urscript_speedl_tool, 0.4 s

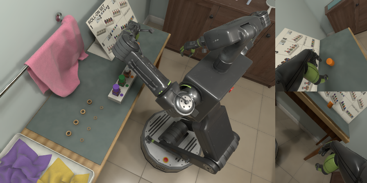R 435 1119 963, 0 100 0, -97 0 25, 33, tips 15 23 124, 23 71 125, 6 71 125, -10 41 66, -21 39 60. L 41 929 906, 1 100 0, -2 0 -100, 34, tips 15 -13 125, 15 -81 126, 6 -43 74, -10 -41 66, -21 -39 59. Base. Camera 1836, 5 87 49, 100 -6 0

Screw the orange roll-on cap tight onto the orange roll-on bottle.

speedl(in_tool([-0.001, 0.000, 0.000, 0.00, 0.00, 0.00]), a=5) # right
rq_move(168) # right
set_thumb([0.000, 0.000, 0.000]) # right
set_index([0.000, 0.000, 0.000]) # right
set_middle([0.000, 0.000, 0.000]) # right
set_ring([0.000, 0.000, 0.000]) # right
set_little([0.000, 0.000, 0.000]) # right
speedl(in_tool([0.030, -0.094, 0.093, 0.00, -0.01, -0.44]), a=5) # left
rq_move(166) # left
set_thumb([0.000, 0.000, 0.000]) # left
set_index([0.000, 0.000, 0.000]) # left
set_middle([0.000, 0.000, 0.000]) # left
set_ring([0.000, 0.000, 0.000]) # left
set_little([0.000, 0.000, 0.000]) # left
set_base([0.000, 0.000, 0.000])
